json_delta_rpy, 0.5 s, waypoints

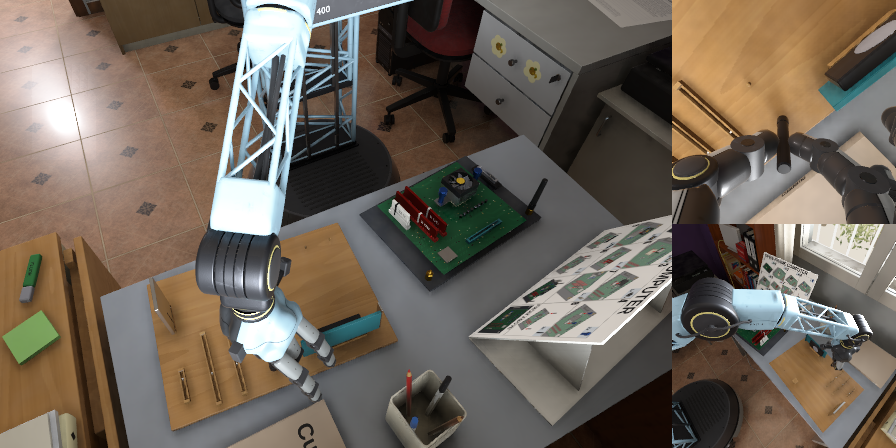R 834 -482 820, 0 0 -100, 77 64 0, 6, tips 0 -16 175, 30 94 176, 0 13 178, -30 95 176. Camera 1146 -508 1552, -55 27 -79, 45 89 -1

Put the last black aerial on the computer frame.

{"arm": {"position": {"x": -5.3, "y": 9.1, "z": 74.3}, "rotation": {"roll": 0.2, "pitch": 0.3, "yaw": 10.9}, "grip": 0.00, "thumb": {"thumb_x": 0.0, "thumb_y": 10.3, "thumb_z": -3.9}, "index": {"index_x": 0.0, "index_y": -0.1, "index_z": 0.0}, "middle": {"middle_x": 0.0, "middle_y": -16.9, "middle_z": -6.9}, "ring": {"ring_x": 0.0, "ring_y": -0.1, "ring_z": 0.0}}}
